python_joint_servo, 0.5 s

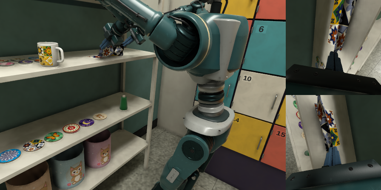R joints 127 35 -124 112 64 -41 -4, 560 -86 1177, 71 28 -64, 66 2 75, 2. L joints 124 25 -119 109 -115 66 4, 555 93 1172, 74 6 -67, -68 -1 -74, 1. Torso joints 478. Camera -219 771 1302, 54 -76 -36, -79 -60 7
right.servo_j([2.212, 0.607, -2.161, 1.947, 1.117, -0.723, -0.072])
right.gripper.move(0.002)
left.servo_j([2.171, 0.434, -2.077, 1.901, -2.001, 1.155, 0.066])
left.gripper.move(0.001)
torso.move(0.478)

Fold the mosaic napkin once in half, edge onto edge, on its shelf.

right.servo_j([2.077, 0.474, -2.033, 1.434, 1.824, -0.855, -0.773])
right.gripper.move(0.000)
left.servo_j([2.069, 0.320, -1.993, 1.415, -1.594, 1.188, -0.418])
left.gripper.move(0.000)
